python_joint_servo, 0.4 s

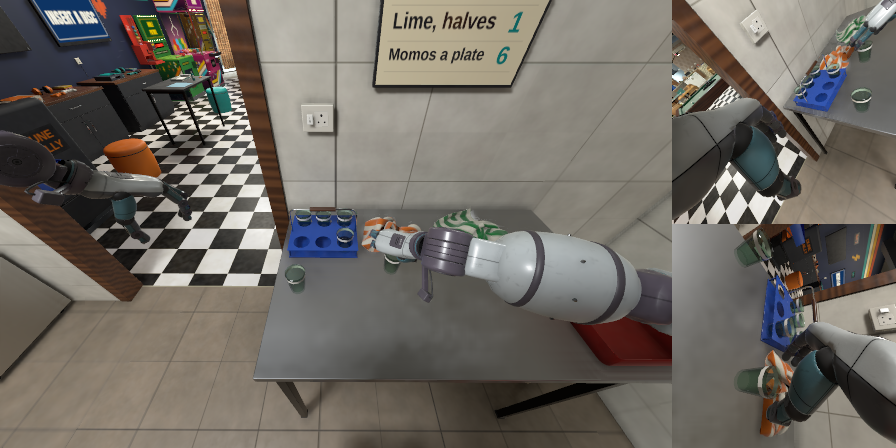R joints 75 61 -79 131 23 -58 13, 616 -181 974, 52 -32 -79, 53 85 0, 83, tips 21 6 153, 30 110 155, 6 110 155. L joints 49 87 -30 116 94 -56 -8, 580 432 1115, 0 0 -100, -82 57 0, 80, tips 22 -8 153, 30 -108 155, 5 -108 154. Torso joints 521. Base. Head 0 43. Camera 167 1 1500, 73 0 -68, 0 -100 0
right.servo_j([1.301, 1.072, -1.372, 2.289, 0.393, -1.009, 0.220])
right.gripper.move(0.083)
right.move_thumb(0.021, 0.006, 0.153)
right.move_index(0.030, 0.110, 0.155)
right.move_middle(0.006, 0.110, 0.155)
left.servo_j([0.863, 1.521, -0.529, 2.028, 1.639, -0.982, -0.145])
left.gripper.move(0.080)
left.move_thumb(0.022, -0.008, 0.153)
left.move_index(0.030, -0.108, 0.155)
left.move_middle(0.005, -0.108, 0.154)
torso.move(0.521)
base.move(0.000, 0.000, 0.000)
head.move(0.000, 0.750)

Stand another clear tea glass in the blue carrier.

right.servo_j([1.232, 1.055, -1.392, 2.242, 0.296, -0.961, 0.248])
right.gripper.move(0.077)
right.move_thumb(0.021, 0.010, 0.153)
right.move_index(0.030, 0.107, 0.155)
right.move_middle(0.006, 0.108, 0.155)
left.servo_j([0.862, 1.522, -0.530, 2.028, 1.640, -0.981, -0.145])
